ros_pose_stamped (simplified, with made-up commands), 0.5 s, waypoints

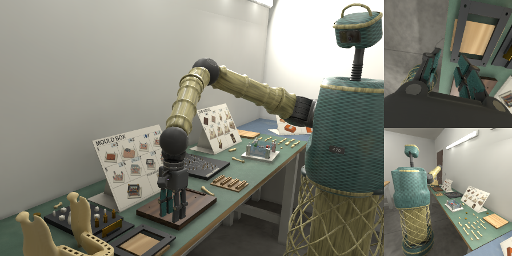R 888 -300 994, -1 1 -100, -5 -100 -1, 42. Base. Camera 1625 316 1487, -78 -59 -22, -61 79 4
pose: {position: {x: 0.8881, y: -0.3001, z: 0.9939}, orientation: {x: -1.000, y: 0.026, z: 0.006, w: 0.003}}
gripper: {position: 0.0416}
base: {forward: 0.0000, left: 0.0000, turn_left: 0.000}

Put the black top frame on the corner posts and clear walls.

pose: {position: {x: 0.9393, y: -0.3089, z: 0.9667}, orientation: {x: -0.998, y: -0.056, z: 0.001, w: 0.002}}
base: {forward: 0.0000, left: 0.0000, turn_left: 0.001}
